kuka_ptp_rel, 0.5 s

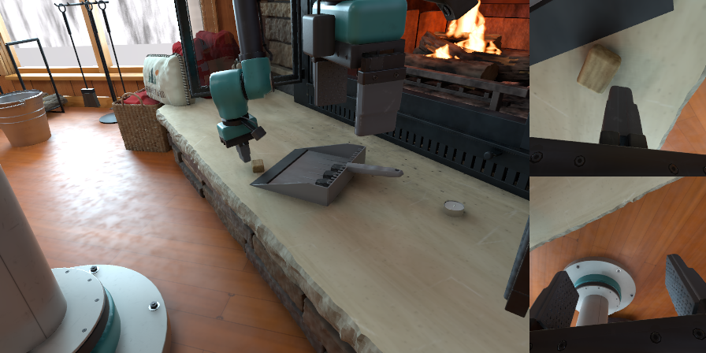R joints -14 78 95 -60 22 49, 621 0 575, 0 0 -100, 40 -91 0, 94. L joints 44 91 80 47 -17 -149, 375 453 298, 10 7 -99, -81 -57 -12, 0. Camera 599 -377 695, -18 86 -48, 98 17 -7

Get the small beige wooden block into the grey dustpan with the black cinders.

L: PTP_REL {A1 0.88, A2 -0.48, A3 -3.29, A4 16.62, A5 2.85, A6 1.37}
